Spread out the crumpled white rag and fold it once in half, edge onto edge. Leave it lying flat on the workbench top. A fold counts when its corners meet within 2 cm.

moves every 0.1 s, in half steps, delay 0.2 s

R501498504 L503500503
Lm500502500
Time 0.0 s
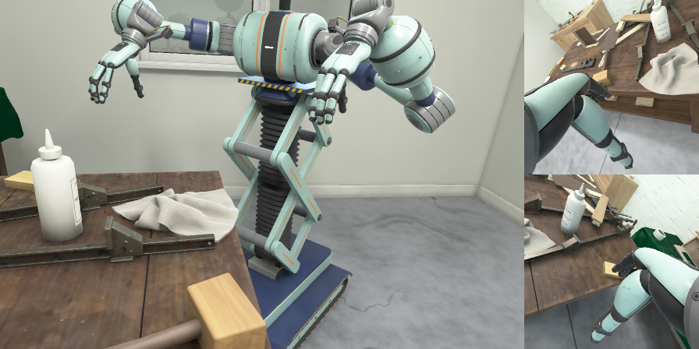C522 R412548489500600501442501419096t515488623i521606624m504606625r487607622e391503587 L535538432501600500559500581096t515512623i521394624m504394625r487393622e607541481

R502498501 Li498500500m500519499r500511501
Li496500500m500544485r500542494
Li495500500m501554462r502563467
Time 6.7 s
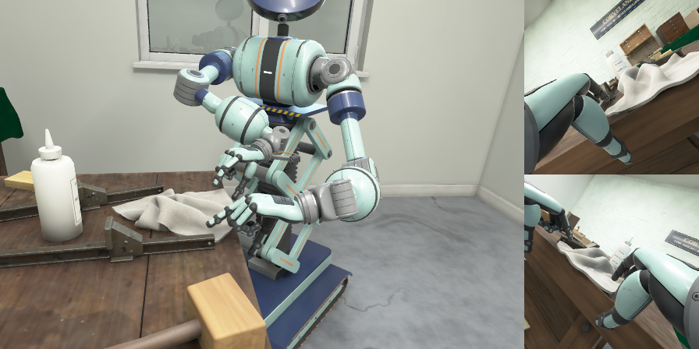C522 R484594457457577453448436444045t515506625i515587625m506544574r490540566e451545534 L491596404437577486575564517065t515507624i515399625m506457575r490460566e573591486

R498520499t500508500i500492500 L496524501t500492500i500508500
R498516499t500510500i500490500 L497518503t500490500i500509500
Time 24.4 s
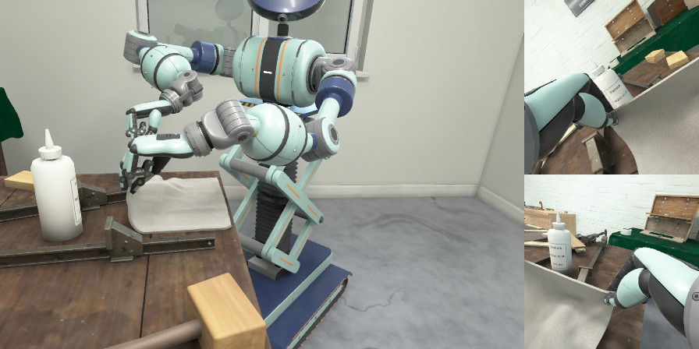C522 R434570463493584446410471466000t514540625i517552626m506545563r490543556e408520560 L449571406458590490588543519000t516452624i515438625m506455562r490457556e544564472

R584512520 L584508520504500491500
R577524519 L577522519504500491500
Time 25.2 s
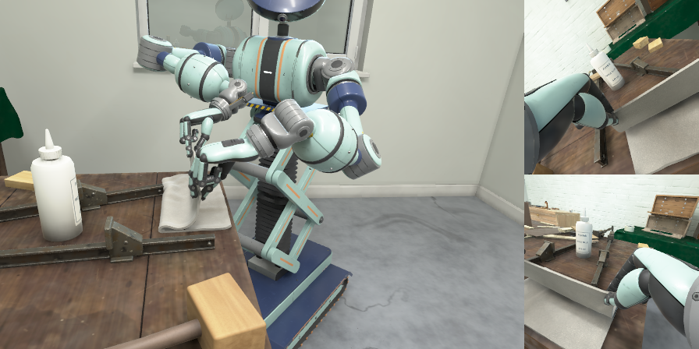C522 R463578469493584446410471466000t514540625i517552626m506545563r490543556e423525546 L478579412469595493592532521000t516452624i515438625m506455562r490457556e569573474

R509506504 L509506504
hold
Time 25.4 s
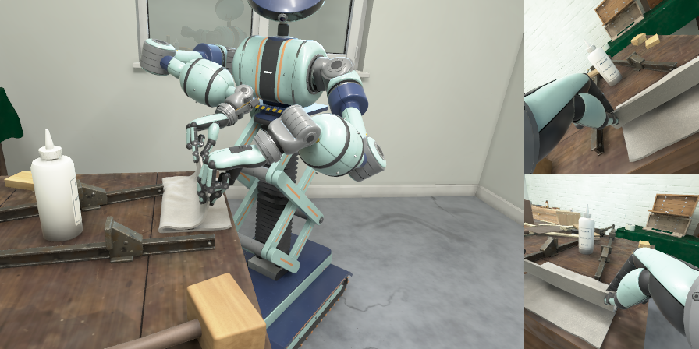C522 R465581470493584446410471466000t514540625i517552626m506545563r490543556e424526545 L480582413469595492593531521000t516452624i515438625m506455562r490457556e571574475

R501498504 L501500504502500499500
hold
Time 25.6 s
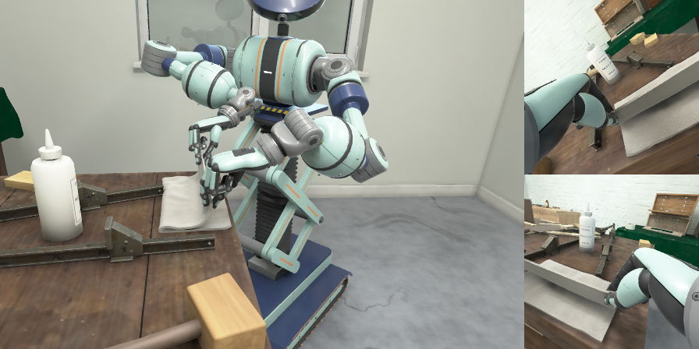C522 R466582470493584446410471466000t514540625i517552626m506545563r490543556e425527545 L481582413469595493593531521000t516452624i515438625m506455562r490457556e571574475

hold
R505504503 L507502504
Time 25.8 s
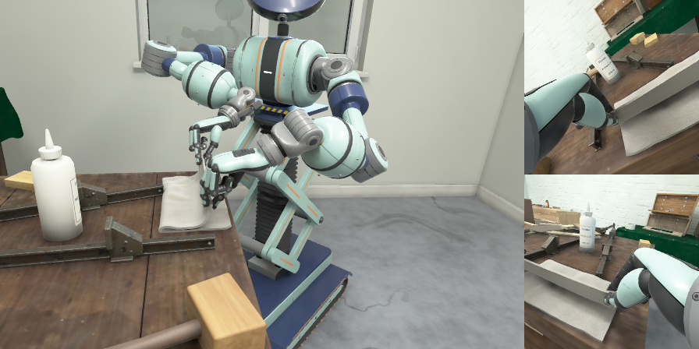C522 R466582470493584446410471466000t514540625i517552626m506545563r490543556e425527545 L481583413470595493593531521000t516452624i515438625m506455562r490457556e571574475

R512510505 L512508505
R518516508 L518516508
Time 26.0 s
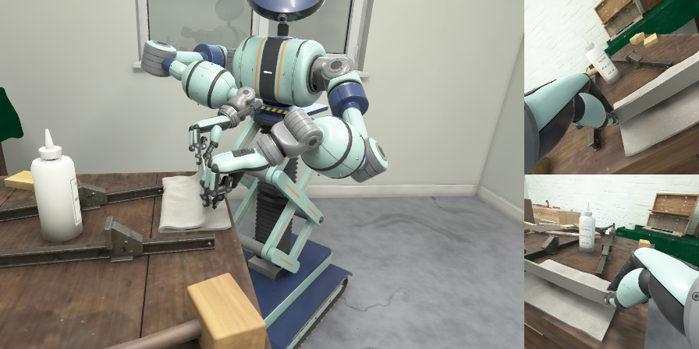C522 R466582470493584446410471466000t514540625i517552626m506545563r490543556e425527545 L481583413470595493593531521000t516452624i515438625m506455562r490457556e571575475

R520520507 L523520509
R521522509 L525522508
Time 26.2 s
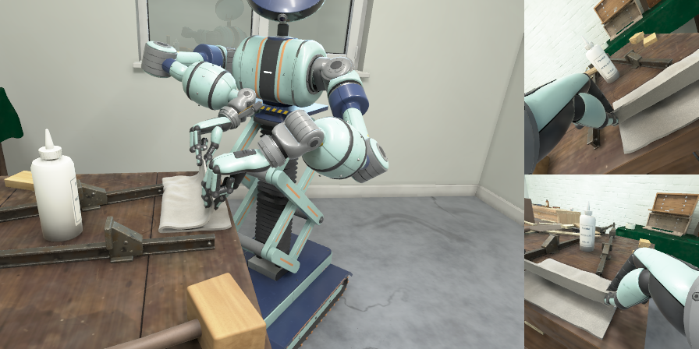C522 R467583470493584446410471466000t514540625i517552626m506545563r490543556e426528544 L482584414470595493593531521000t516452624i515438625m506455562r490457556e573576476

R521522509 L523520509
R518518508e507528494 L519518510
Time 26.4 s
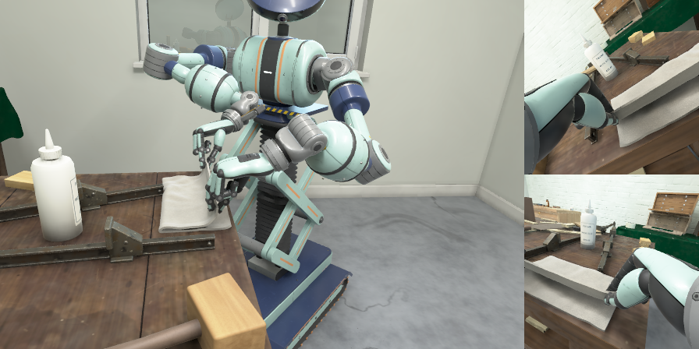C522 R469586471493584446410471466000t514540625i517552626m506545563r490543556e428530543 L485587414470595493593531521000t516452624i515438625m506455562r490457556e575577477

R514512507e501530498 L516512506
R507506504e498518501 L509504504
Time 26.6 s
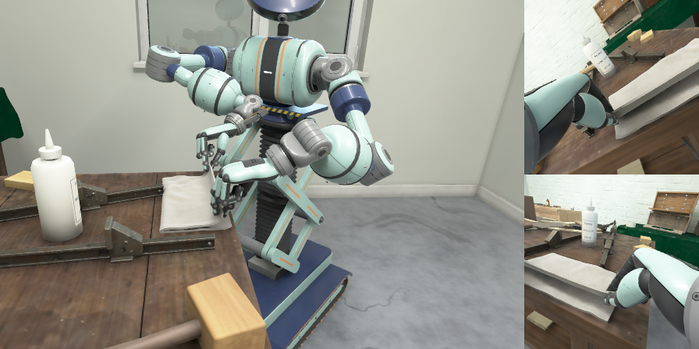C522 R471588471493584446410471466000t514540625i517552626m506545563r490543556e429532542 L487589415470595493593531521000t516452624i515438625m506455562r490457556e578578478

Re498512501
hold
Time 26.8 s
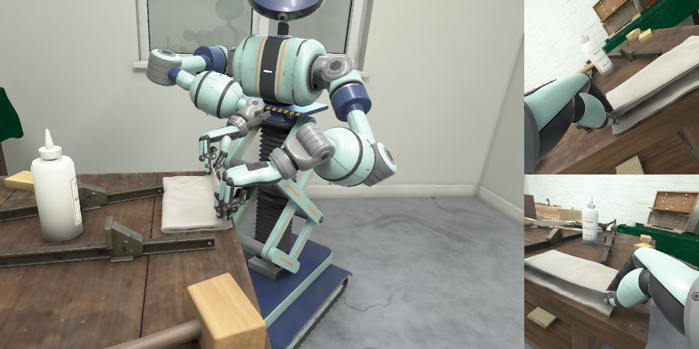C522 R473589472493584446410471466000t514540625i517552626m506545563r490543556e429534542 L488590415470595493593531521000t516452624i515438625m506455562r490457556e578579478

hold
hold
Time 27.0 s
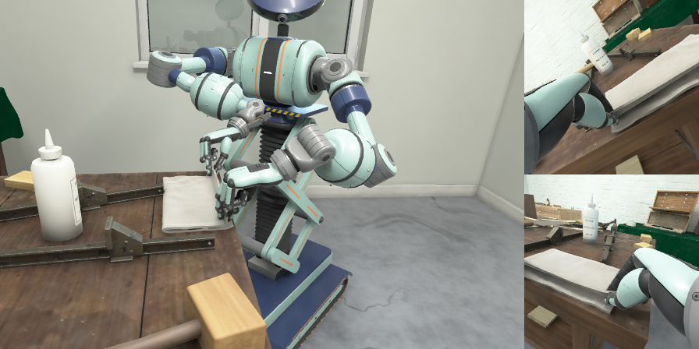C522 R473589472493584446410471466000t514540625i517552626m506545563r490543556e429534542 L488590415470595493593531521000t516452624i515438625m506455562r490457556e578579478

hold
hold
L502498501
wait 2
Rt506536481i507466480 Lt503469483
Rt504524489i504478489m500500502r500499502 Lt502482491i504523490m500500502r500501502
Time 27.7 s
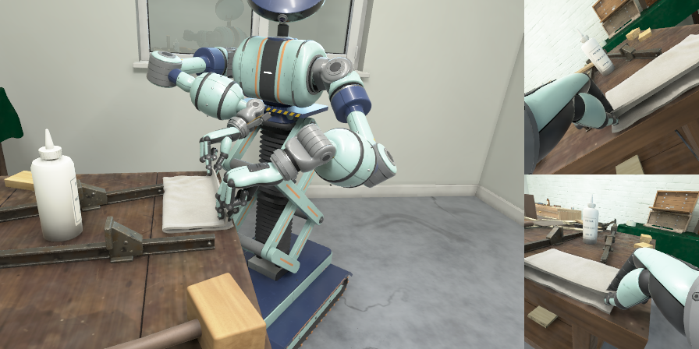C522 R473589472493584446410471466000t514540625i517552626m506545563r490543556e429534542 L488590415470595493593531521000t516452624i515438625m506455562r490457556e578579478

Rt502497498i500505499m500499507r500499505 Lt500510500i501502498m500501507r500503506
Rt501478500i498523501m500499507r501497507 Lt500526501i500486500m500500507r500502506
Rt501475500i498526500m500500506r501498507 Lt500526500i500483500m500501509r500501506
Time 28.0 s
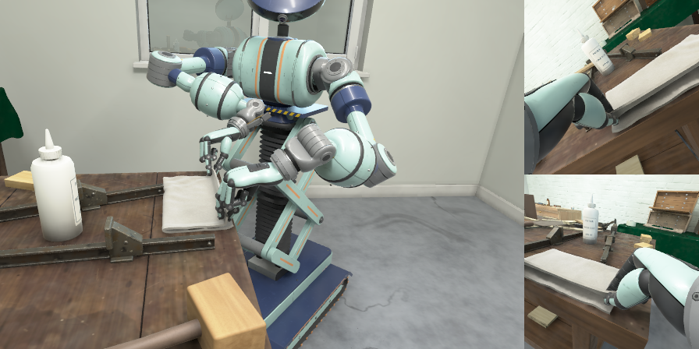C522 R472589472493584446410471466000t514539624i517553626m506544566r490542558e429534542 L488590415470595493593531521000t516454624i515438625m507456565r490458558e578579478

Rt500479500i498522499m500500502r500499505 Lt499525500r500500505
Rt500492500i499508499m500500502r500500503 Lt499512499i500495500
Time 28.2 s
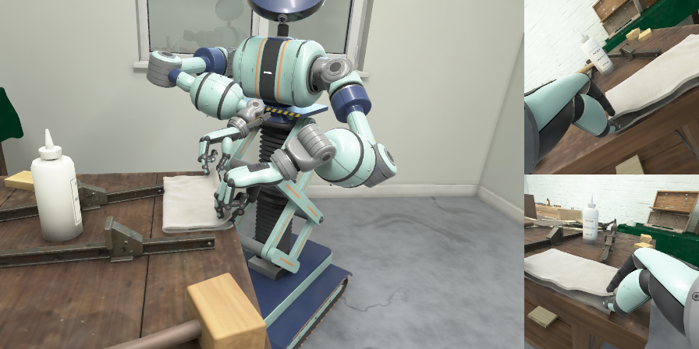C522 R472589472493584446410471466019t515523625i515571626m506544570r490540563e429534542 L488590415470595493593531521016t516473625i515427625m507456570r490459562e578579478

Rt500499500i500501500m500500503 Lt499505500
hold
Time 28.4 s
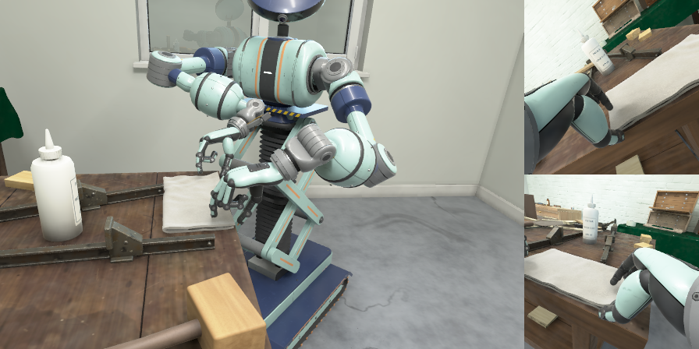C522 R472589472493584446410471466032t515515624i515579625m506544571r490540565e429534542 L488590415470595493593531521029t515484624i515422625m507457574r490460565e578579478

Rm500500502
hold
hold
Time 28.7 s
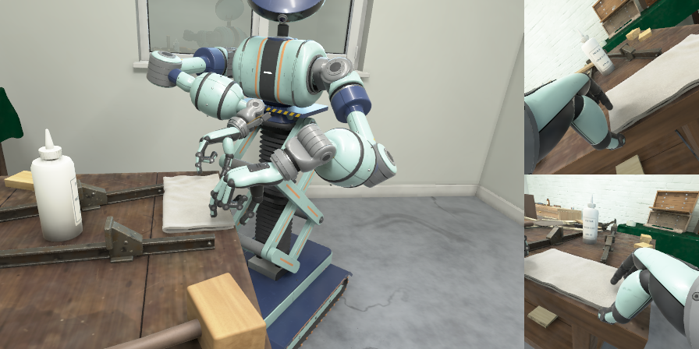C522 R472589472493584446410471466030t515516624i515578626m506544574r490540566e429534542 L488590415470595493593531521030t515484624i515422625m507457574r490459566e578579478

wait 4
R503498503 L503498503
R507492504e498510501 L507494504
R512484505e496512501 L511484503
R512468507499500498500e494502502 L515468502499500498500
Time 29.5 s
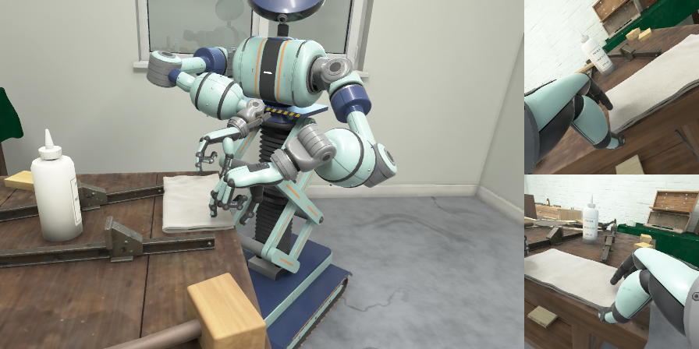C522 R473589472493584446410471466030t515516624i515578626m506544574r490540566e429534542 L488590415470595493593531521030t515484624i515422625m507457574r490459566e579579478

R511452512501500496500e493472504 L516448498500500494500e483482492
R506432515504500491500e488436509 L513428493501500489500e469446469
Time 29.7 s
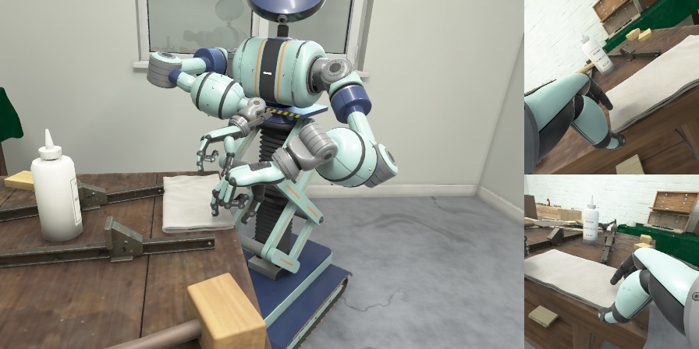C522 R474587472493584446410471466030t515516624i515578626m506544574r490540566e429534542 L490588415470595493593531521030t515484624i515422625m507457574r490459566e580578478

R499422521505500486500e474430521 L505418488504502484500
R495412520504500484500 L505406480504500483500
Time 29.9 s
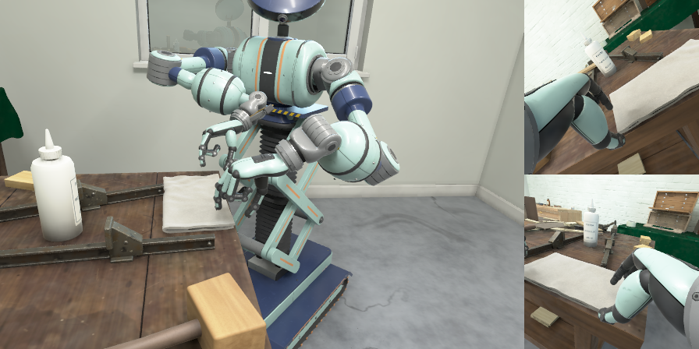C522 R475582474495584447410473466030t515516624i515578626m506544574r490540566e429528542 L491582415472596493594528521030t515484624i515422625m507457574r490459566e578574475

R493422522506500484500 L502416483506500482500
R494436518505500488500e474464525 L501432487502500485500
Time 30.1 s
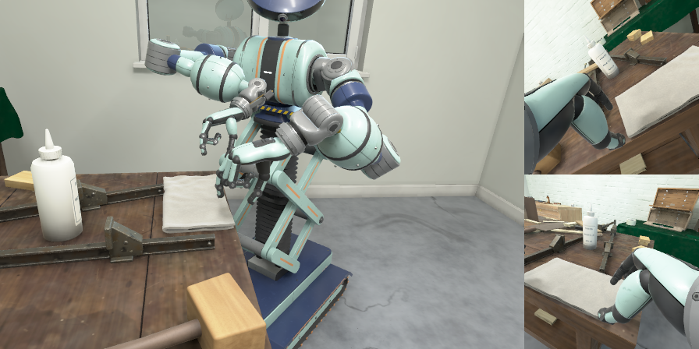C522 R475573475500585448408479466030t515516624i515578626m506544574r490540566e426520545 L492573413478598495595522521030t515484624i515422625m507457574r490459566e575565471

R497458511504500493500e487458520 L500456494502500491500
R502478506 L501478498501500496500
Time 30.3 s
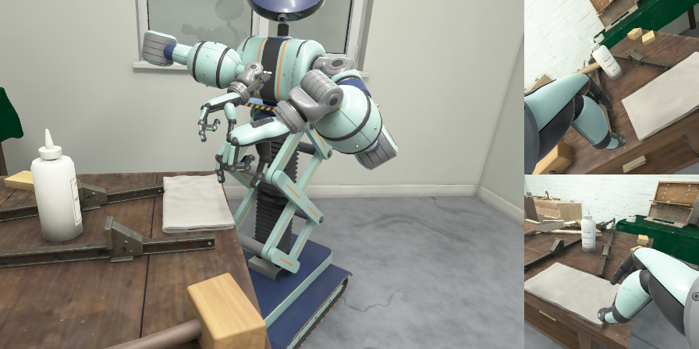C522 R474565478505586450407485465030t515516624i515578626m506544574r490540566e423516548 L492565410485599497596515521030t515484624i515422625m507457574r490459566e570559468

hold
hold
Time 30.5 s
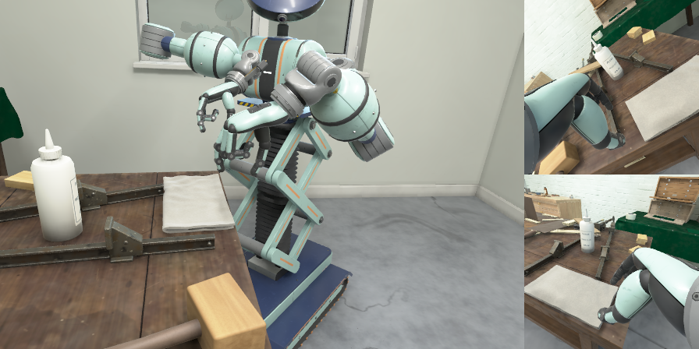C522 R474561478506587451407487465030t515516624i515578626m506544574r490540566e423512549 L492561410488599498597513521030t515484624i515422625m507457574r490459566e569556467

L501500504
hold
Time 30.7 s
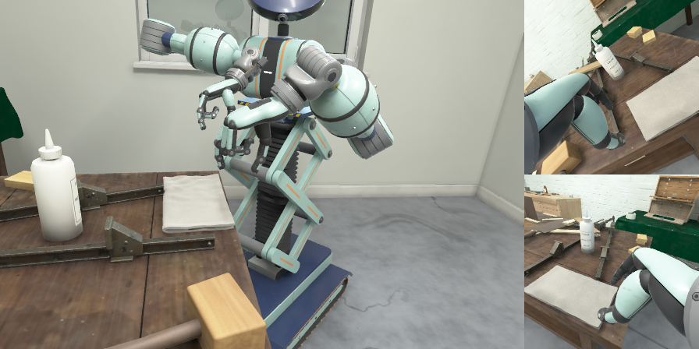C522 R474561478507587451407487465030t515516624i515578626m506544574r490540566e423512549 L492561410488599497597512521030t515484624i515422625m507457574r490459566e569556467

hold
hold
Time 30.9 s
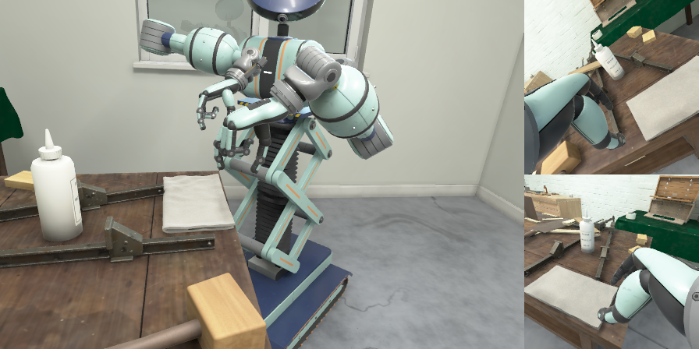C522 R474561478507587451407487465030t515516624i515578626m506544574r490540566e423512549 L492561410488599497597512521030t515484624i515422625m507457574r490459566e569556467

hold
hold
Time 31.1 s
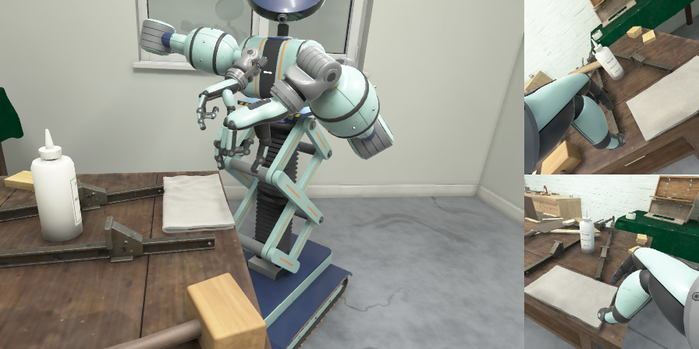C522 R474561478506587451407487465030t515516624i515578626m506544574r490540566e423512549 L492561410488599497597512521030t515484624i515422625m507457574r490459566e569556467

hold
hold
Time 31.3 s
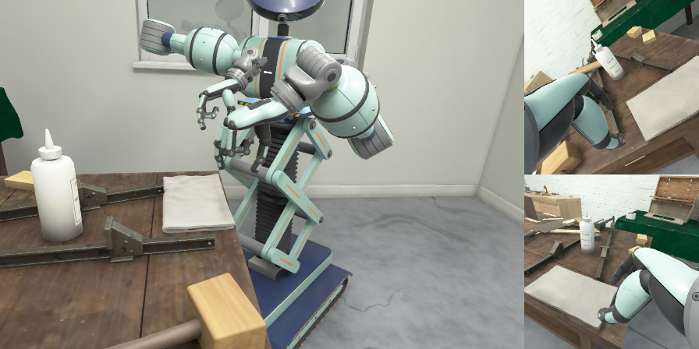C522 R474561478506587451407487465030t515516624i515578626m506544574r490540566e423512549 L492561410488599497597512521030t515484624i515422625m507457574r490459566e569556467

hold
hold
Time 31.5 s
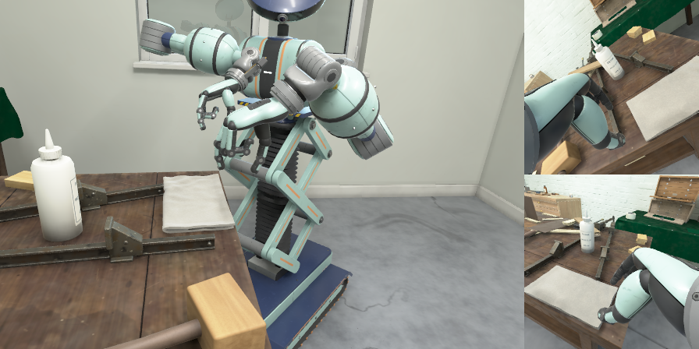C522 R474561478506587451407487465030t515516624i515578626m506544574r490540566e423512549 L492561410488599497597512521030t515484624i515422625m507457574r490459566e569556467

hold
hold
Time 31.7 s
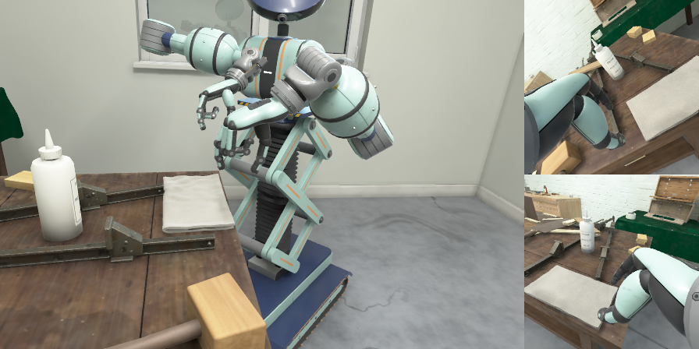C522 R474561478506587451407487465030t515516624i515578626m506544574r490540566e423512549 L492561410488599497597512521030t515484624i515422625m507457574r490459566e569556467

done
